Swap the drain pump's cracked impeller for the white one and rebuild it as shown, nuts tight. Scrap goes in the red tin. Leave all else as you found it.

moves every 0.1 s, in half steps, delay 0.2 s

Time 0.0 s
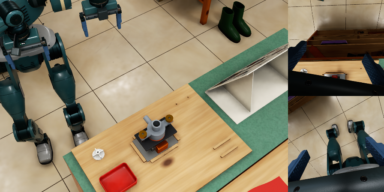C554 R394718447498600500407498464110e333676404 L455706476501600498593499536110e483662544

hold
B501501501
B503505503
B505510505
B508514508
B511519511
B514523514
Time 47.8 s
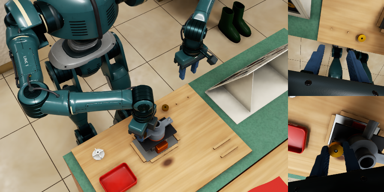C554 R493747390502600502532498595027e417689387 L534736448498600501419499442044e557660518

R496500500500394500500
R496500499500392500500
R496500499500392500500
R496498499500394500500
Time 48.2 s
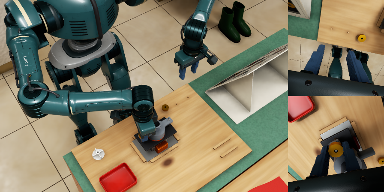C554 R493746390500600503456498590027e417689387 L534736448498600501419499442044e557660518

R496498499500394500500
R496498499500392500500
R496498499500392500500
R496498499500394500500
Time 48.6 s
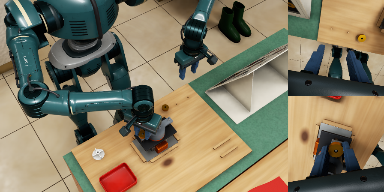C554 R493746390498600502405498532027e417689387 L534736448498600501419499442044e557660518

R496500500500394500500
R496498500500394500500
R496498500500392500500
R496498500500392500500
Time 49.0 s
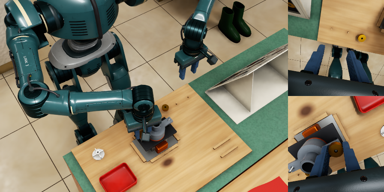C554 R492746391497600500415498447027e417689387 L534736448498600501419499442044e557660518

R496498500500400500500
R496498500500436500500
hold
hold
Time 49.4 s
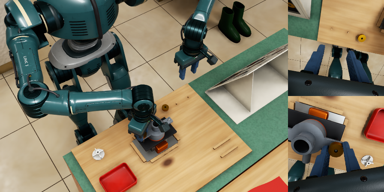C554 R492746391498600498466498406027e417689387 L534736448498600501419499442044e557660518

hold
R500500500500500500500
hold
hold
hold
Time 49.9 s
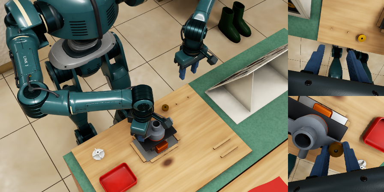C554 R492746391499600498476498403027e417689387 L534735448498600501419499442044e557660518

R497500501500504500514
R496500500500514500510
R498500499502550501500
R501498498500588500500
R502500501500606500500
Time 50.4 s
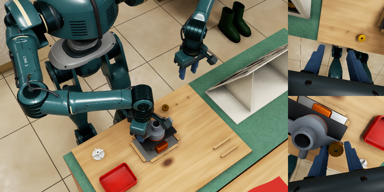C554 R492746391498600498471498404036e417689387 L534735448498600501419499442044e557660518

R500500500500610500500
R500500500500612500500
R500500500500612500500
R500500500500610500500
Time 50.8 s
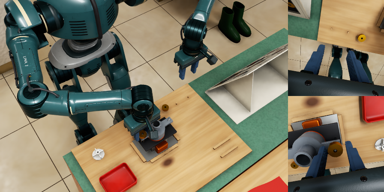C554 R492746391498600500415498447037e417689387 L534735448498600501419499442044e557660518

R500500500500612500500
R500500500500612500500
R500500500500610500500
R501500498500610500500
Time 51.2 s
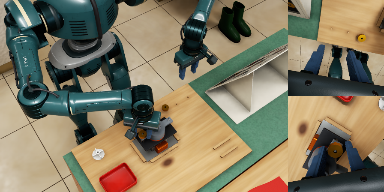C554 R492746390498600502404498527037e417690387 L534735448498600501419499442044e557660518

R501500498500610500500
R502500501500612500500
R502500501500612500500
R500500500500610500500
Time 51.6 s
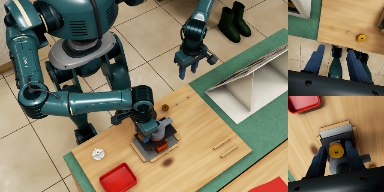C554 R492746390500600503454498589037e417690387 L534735448498600501419499442044e557660518

R498500499500610500500
R500500500500612500500e498494499
R500500500500612500500
R500498500500610500500
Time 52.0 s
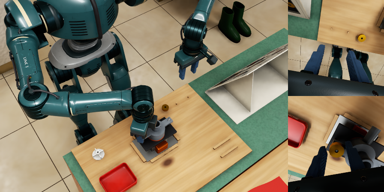C554 R492746390502600502534498594037e417691387 L534735448498600501419499442044e557660518

R500500500499610502500
R500500500499612502500
R502500501500612500500
R500500500500610500500
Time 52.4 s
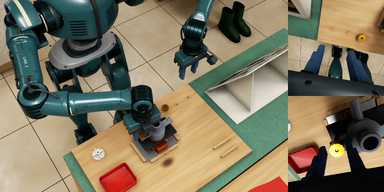C554 R492746390502600500592498538037e417690387 L534735448498600501419499442044e557660518

R500500500500610500500
R500500500500610500500
R500500500500604500482
R499500502500570500500
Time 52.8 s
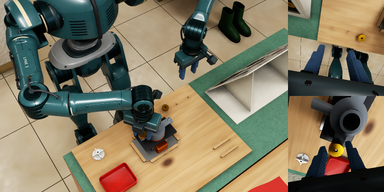C554 R492746390501600498586498449037e417691387 L534735448498600501419499442044e557660518

R499500502500524500500
R500500500500462500500
R499500502500412500500
R499500502500390500500
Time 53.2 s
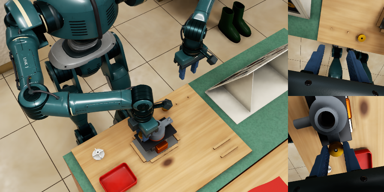C554 R492746390500600498559498419027e417691387 L534735448498600501419499442044e557660518

R499502502500388500500
R499502502500388500500
R499502502500386500500
R499500502500386500500
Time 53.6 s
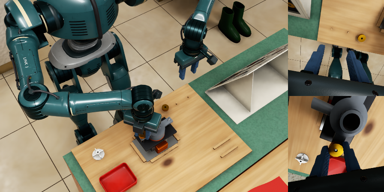C554 R492746390502600499598498478027e417691387 L534735448498600501419499442044e557660518

R497500501500386500500
R497500501500386500500
R497500501500386500500
R497500501500388500500
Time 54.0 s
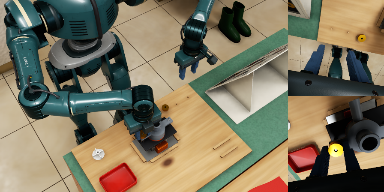C554 R493746390502600501575498566027e417690387 L534736448498600501419499442044e557660518

R497500501500388500500
R497500501500388500500
R497500501500386500500
R498500499500386500500
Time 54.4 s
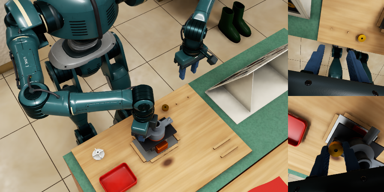C554 R493746390501600502512498599027e417690387 L534736448498600501419499442044e557660518

R498500499500388500500
R498500499500386500500
R498500499500386500500
R498500499500388500500
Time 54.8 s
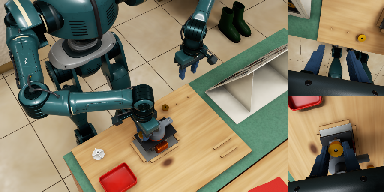C554 R493746390500600502434498575027e417690387 L534735448498600501419499442044e557660518

R498500499500388500500
R499500497500388500500
R499500497500388500500
R499500497500388500500
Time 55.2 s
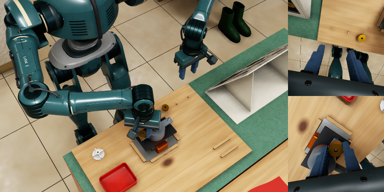C554 R493746391498600501400498501027e417690387 L534735448498600501419499442044e557660518

R501500498500388500500
R501500498500388500500
R501500498500394500500
R501500498500432500500
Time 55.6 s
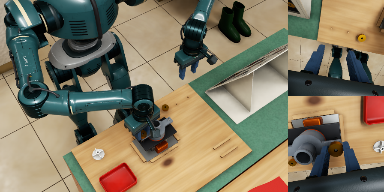C554 R492746391498600499432498426027e417689387 L534735449498600501419499442044e557660518

hold
hold
hold
R501500498500504500514
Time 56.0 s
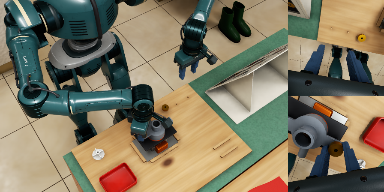C554 R492746391498600498477498403027e417689387 L534735448498600501419499442044e557660518

R500500500500516500510
R500500500500552500500
R502500501500590500500
R500500500500608500500
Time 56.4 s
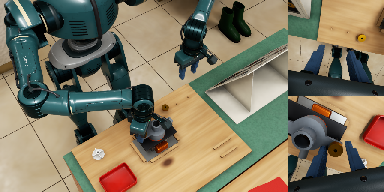C554 R492746390498600498468498405037e417689387 L534735448498600501419499442044e557660518

R500500500500612500500
R500500500500612500500
R500500500500610500500e498492499
R500500500500610500500
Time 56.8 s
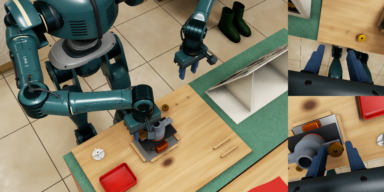C554 R492746390497600500410498457037e417690387 L534735448498600501419499442044e557660518

R500498500500612500500
R500500500500612500500
R500500500500612500500
R500500500500612500500
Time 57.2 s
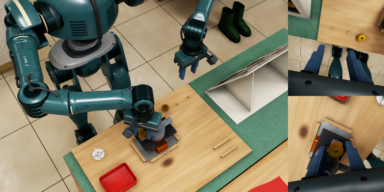C554 R493746390498600502407498537037e417689387 L534735448498600501419499442044e557660518

R499500502500610500500
R499500502500610500500
R502500501500612500500
R500500500500612500500
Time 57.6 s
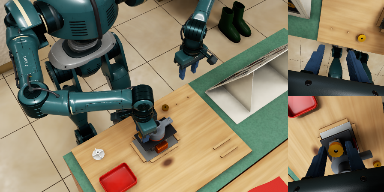C554 R493746390500600503464497593037e417689387 L534735448498600501419499442044e557660518

R500500500500612500500
R500500500500612500500
R500500500499610502500
R500500500499610502500
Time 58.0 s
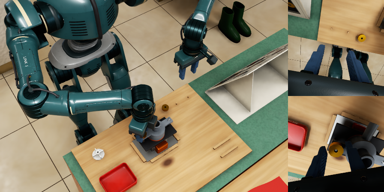C554 R492746390502600502545497589037e417690387 L534735448498600501419499442044e557660518

R500500500500612500500
R500500500500612500500
R500500500500612500500
R500500500500612500500
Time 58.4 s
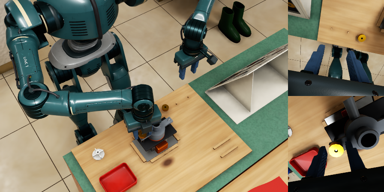C554 R492746390502600500596498527037e417690387 L534735448498600501419499442044e557660518

R500500500500612500500
R501500498500610500500
R500500500500604500482
R500500500499568502500
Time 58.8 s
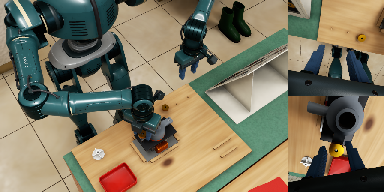C554 R492746390501600498585498447037e417691387 L534735448498600501419499442044e557660518

R500500500499522502500
R500500500500462500500
R500500500500414500500
R500500500500392500500
